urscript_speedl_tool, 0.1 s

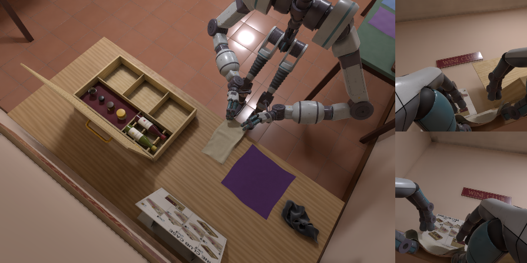R 310 1361 696, -15 42 -89, -29 -88 -37, 27, tips 22 35 153, 29 80 154, 6 85 154. L 389 1361 639, -82 42 -38, 28 88 37, 32, tips 21 -32 153, 30 -83 154, 6 -85 155. Base. Camera 2197, 7 91 40, 100 -8 0

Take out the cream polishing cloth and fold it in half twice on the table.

speedl(in_tool([0.000, 0.000, 0.000, 0.00, 0.00, 0.00]), a=5) # right
rq_move(190) # right
set_thumb([0.000, 0.000, 0.000]) # right
set_index([0.000, 0.000, 0.000]) # right
set_middle([0.000, 0.000, 0.000]) # right
speedl(in_tool([0.000, 0.000, 0.000, 0.00, 0.00, 0.00]), a=5) # left
rq_move(188) # left
set_thumb([0.000, 0.027, 0.006]) # left
set_index([-0.003, -0.026, 0.005]) # left
set_middle([0.000, 0.000, 0.000]) # left
set_base([0.000, 0.000, 0.00])
